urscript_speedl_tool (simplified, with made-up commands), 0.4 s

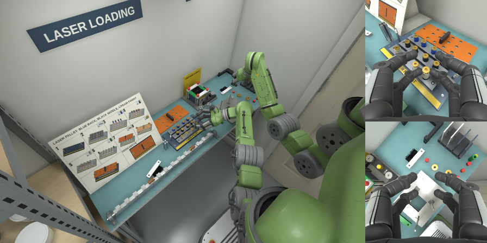R 334 709 857, 5 87 49, 99 0 -10, 30, tips 19 -23 146, 18 23 147, -18 23 146, -18 -23 147. L 77 811 646, -87 48 9, 10 -1 99, 30, tips 18 23 146, 18 -23 146, -18 -14 147, -18 14 147. Base. Camera 874, 0 78 62, 100 0 0

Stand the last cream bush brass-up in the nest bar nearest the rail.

right: speedl(in_tool([0.000, 0.000, 0.000, 0.00, 0.00, 0.00]), a=5)
right: rq_move(195)
right: set_thumb([0.000, 0.000, 0.000])
right: set_index([0.000, 0.000, 0.000])
right: set_middle([0.000, 0.000, 0.000])
right: set_ring([0.000, 0.000, 0.000])
left: speedl(in_tool([-0.024, 0.001, 0.012, 0.00, 0.00, 0.00]), a=5)
left: rq_move(196)
left: set_thumb([0.000, 0.000, 0.000])
left: set_index([0.000, 0.000, 0.000])
left: set_middle([0.000, 0.000, 0.000])
left: set_ring([0.000, 0.000, 0.000])
set_base([0.000, 0.000, 0.000])
